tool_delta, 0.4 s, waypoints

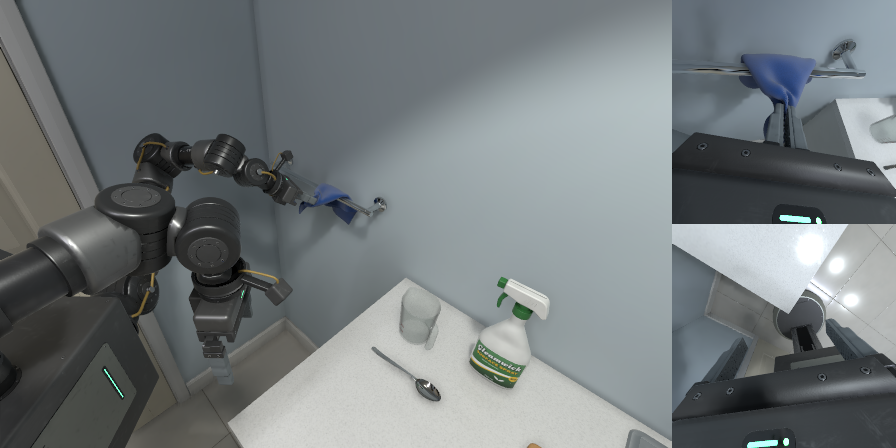R -149 442 318, 0 100 0, -1 0 -100, 110. L -66 484 845, 71 58 39, 49 -1 -87, 4. Camera 1618, 1 56 83, 100 -2 0

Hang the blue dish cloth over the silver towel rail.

R500500500 L471498530500494500496
